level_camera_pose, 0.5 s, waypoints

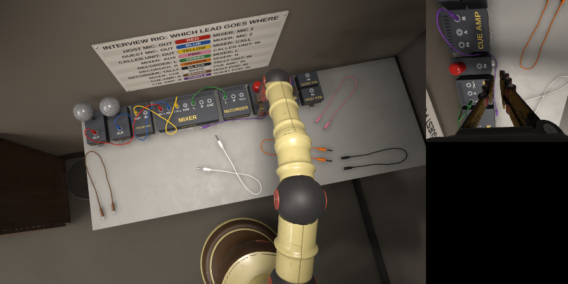R 192 1152 380, 0 100 0, 19 0 -98, 14. Base. Camera 1294, -1 98 21, 100 1 0
R548788345500600500519500402014 B500500500

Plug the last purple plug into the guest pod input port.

R553802342497598518519518403011
